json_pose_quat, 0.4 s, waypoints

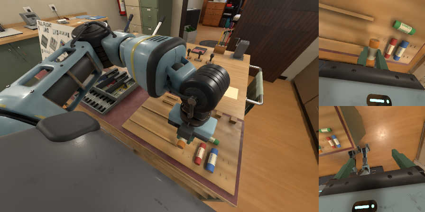R 322 -288 258, 0 0 -100, 0 -100 0, 110. L 364 51 70, 0 0 -100, 0 -100 0, 24. Base. Head 32 49. Camera 189 41 405, 56 35 -75, 52 -85 0
{"right": {"position": [0.322, -0.288, 0.258], "rotation": [0.000, -1.000, 0.000, -0.001], "gripper": 0.110}, "left": {"position": [0.364, 0.051, 0.070], "rotation": [0.002, 1.000, -0.001, 0.000], "gripper": 0.024}, "base": [0.000, 0.000, 0.000], "head": [0.551, 0.851]}

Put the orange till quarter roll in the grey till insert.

{"right": {"position": [0.322, -0.288, 0.257]}, "left": {"position": [0.360, 0.206, 0.070], "gripper": 0.000}, "head": [0.549, 0.850]}
